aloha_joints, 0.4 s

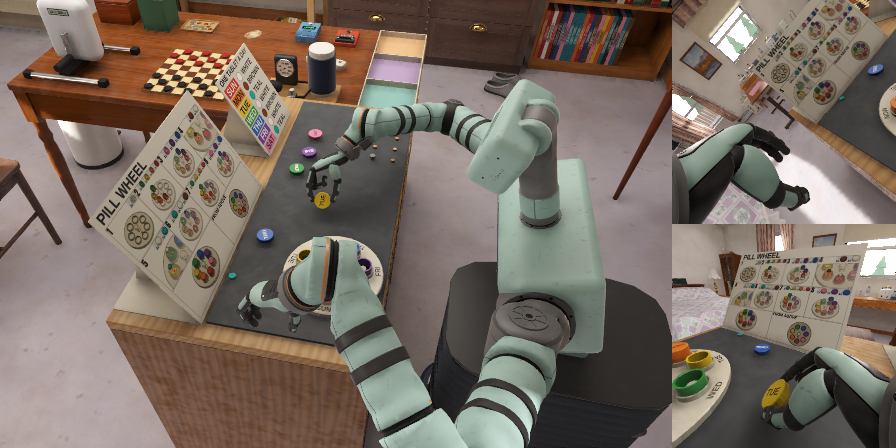R joints 53 71 -23 118 99 -62 73, 547 -152 54, -11 66 -74, 99 16 0, 21, tips 13 16 104, 13 62 105, 5 37 53. L joints 105 99 -52 116 124 -99 73, 510 299 209, 0 0 -100, -100 7 0, 45, tips 13 -11 105, 18 -69 106, 3 -68 105. Torso joints 113. Camera 325 713 881, 15 -68 -72, -98 -22 1
[1.832, 1.731, -0.914, 2.030, 2.168, -1.725, 1.277, 0.56, 0.013, -0.011, 0.105, 0.018, -0.069, 0.106, 0.003, -0.068, 0.105, 0.929, 1.232, -0.395, 2.053, 1.730, -1.076, 1.271, 0.26, 0.013, 0.016, 0.104, 0.013, 0.062, 0.105, 0.005, 0.037, 0.053, 0.113]

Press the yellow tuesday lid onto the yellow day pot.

[1.832, 1.731, -0.915, 2.029, 2.168, -1.725, 1.278, 0.57, 0.013, -0.010, 0.105, 0.018, -0.069, 0.106, 0.003, -0.069, 0.106, 0.756, 1.212, -0.299, 1.994, 1.839, -0.928, 1.172, 0.08, 0.014, 0.029, 0.102, 0.014, 0.049, 0.103, 0.005, 0.037, 0.053, 0.113]
